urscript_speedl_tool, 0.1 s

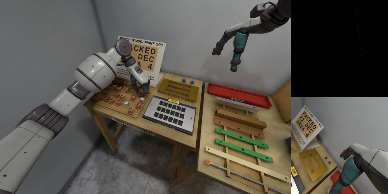R 343 234 459, 0 100 0, -5 0 100, 119, tips 21 -14 152, 30 130 154, 6 130 155. L -28 458 479, 0 100 0, -85 0 52, 4, tips 21 -40 153, 24 -75 155, 9 -54 86. Base. Head -3 46. Camera 491, 0 72 70, 100 0 0

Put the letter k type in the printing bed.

speedl(in_tool([0.000, 0.000, 0.000, 0.00, 0.00, 0.00]), a=5) # right
rq_move(0) # right
set_thumb([0.000, 0.000, 0.000]) # right
set_index([0.000, 0.000, 0.000]) # right
set_middle([0.000, 0.000, 0.000]) # right
speedl(in_tool([0.000, 0.000, 0.000, 0.00, 0.00, 0.00]), a=5) # left
rq_move(255) # left
set_thumb([0.000, 0.000, 0.000]) # left
set_index([0.000, 0.000, 0.000]) # left
set_middle([0.000, 0.000, 0.000]) # left
set_base([0.000, 0.000, 0.00])
set_head([0.00, 0.00])
